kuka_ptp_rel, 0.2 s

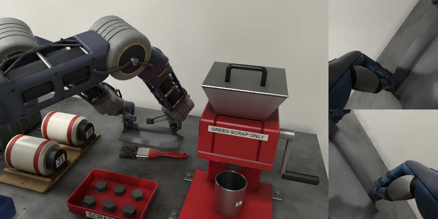R joints 36 72 16 71 -95 -24 49, 859 -349 46, 25 5 -97, 92 30 26, 0, tips 13 33 105, 18 45 106, 3 44 106, -11 38 103. L joints -46 75 -25 68 -88 12 128, 848 -188 45, 25 5 -97, -97 4 -25, 0, tips 12 -31 105, 18 -42 106, 3 -43 106, -10 -38 102. Torso joints 665. Camera -31 -596 580, 85 27 -45, 30 -95 1

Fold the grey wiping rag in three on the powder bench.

R: PTP_REL {A1 0.29, A2 0.37, A3 0.27, A4 0.17, A5 0.62, A6 0.08, A7 -1.12}
R: GRIP(0.3)
L: PTP_REL {A1 -0.54, A2 0.35, A3 -0.73, A4 0.29, A5 -1.05, A6 -0.33, A7 1.88}
